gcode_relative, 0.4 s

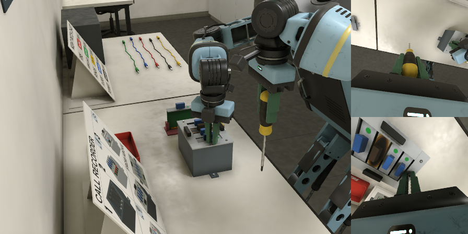R 477 82 118, 0 0 -100, -77 64 0, 8. L 435 313 312, -1 0 -100, 1 -100 0, 29. Base. Camera 794 965 702, -20 -85 -48, -97 25 -4

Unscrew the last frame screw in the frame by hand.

T1 G91 G1 X0.0 Y0.0 Z0.0 A0.0 B0.0 C25.3 S5.6
T2 G91 G1 X0.0 Y0.0 Z0.0 A0.0 B0.0 C0.0 S0.0
